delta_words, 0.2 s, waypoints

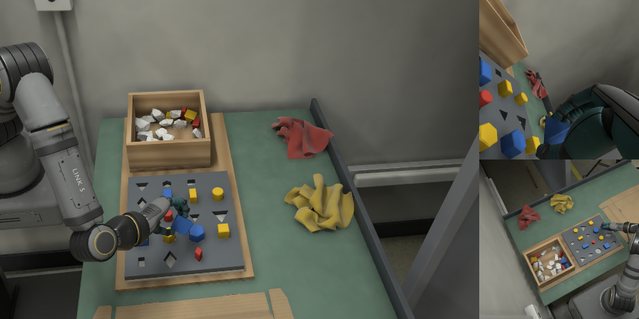R -97 772 645, 46 84 30, 44 -50 74, 30, tips 13 18 104, 18 60 105, 3 60 105. Base. Camera 897, 3 67 74, 100 -5 0

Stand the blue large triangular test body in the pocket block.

R right 16 away 17 tipaway 5 cw 8 tipleft 8 close 15t501507498i500495499m500498500 B500500500
